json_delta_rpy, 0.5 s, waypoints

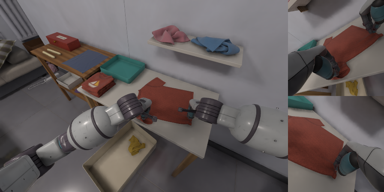R 640 -163 782, -1 0 -100, 99 -12 -1, 0, tips 18 58 149, 26 68 154, 6 65 153. L 587 90 789, -1 0 -100, -99 12 1, 0, tips 18 -49 153, 30 -58 152, 5 -65 153. Base. Head 12 48. Camera 216 16 1381, 66 14 -74, 21 -98 0

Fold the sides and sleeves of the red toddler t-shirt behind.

{"right": {"position": {"x": 3.4, "y": -0.9, "z": 8.3}, "rotation": {"roll": 0.6, "pitch": 3.1, "yaw": 1.2}, "thumb": {"thumb_x": 6.9, "thumb_y": 23.0, "thumb_z": -11.0}, "index": {"index_x": 2.8, "index_y": -21.5, "index_z": -9.4}, "middle": {"middle_x": 0.7, "middle_y": -7.3, "middle_z": -4.2}}, "left": {"position": {"x": 14.1, "y": -2.3, "z": 24.6}, "rotation": {"roll": 0.2, "pitch": 2.9, "yaw": 1.1}, "thumb": {"thumb_x": 5.0, "thumb_y": -17.9, "thumb_z": -6.0}, "index": {"index_x": -0.3, "index_y": 2.6, "index_z": -1.2}, "middle": {"middle_x": 0.6, "middle_y": 3.4, "middle_z": -1.7}}, "base": {"forward": 0.2, "left": 0.0, "turn_left": 0.0}, "head": {"pan": 0.0, "tilt": 0.1}}
